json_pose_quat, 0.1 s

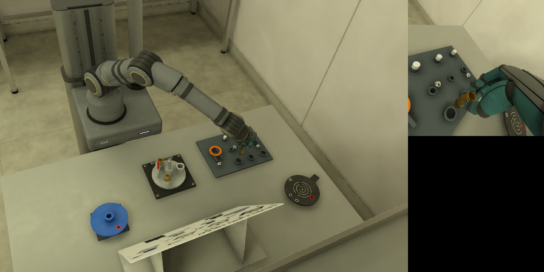R 421 406 86, 1 0 -100, -18 98 0, 10, tips 12 28 104, 20 52 106, 5 48 105. Base. Camera 1074 -185 1085, -56 36 -75, 42 90 12
{"arm": {"position": [0.421, 0.406, 0.086], "rotation": [0.004, -0.093, 0.996, 0.000], "gripper": 0.010, "thumb": [0.012, 0.028, 0.104], "index": [0.020, 0.052, 0.106], "middle": [0.005, 0.048, 0.105]}, "base": [0.000, 0.000, 0.000]}

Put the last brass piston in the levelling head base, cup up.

{"arm": {"position": [0.414, 0.345, 0.089], "rotation": [0.000, -0.171, 0.985, -0.002], "gripper": 0.000, "thumb": [0.013, 0.034, 0.103], "index": [0.019, 0.047, 0.104], "middle": [0.005, 0.046, 0.105]}}
